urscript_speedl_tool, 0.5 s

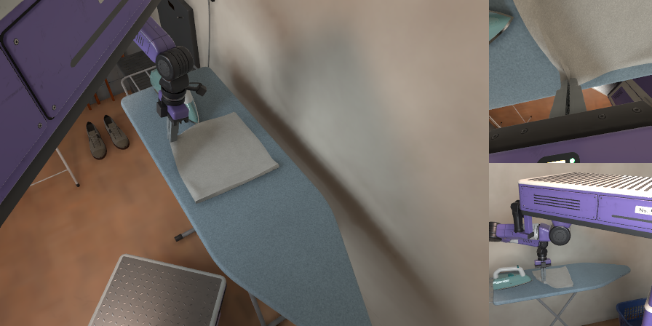R -231 855 759, -17 98 -10, 52 0 -86, 2. Camera 1814, -1 79 61, 100 1 0

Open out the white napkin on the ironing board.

speedl(in_tool([0.004, 0.018, -0.030, 0.01, -0.06, 0.00]), a=5)
rq_move(255)
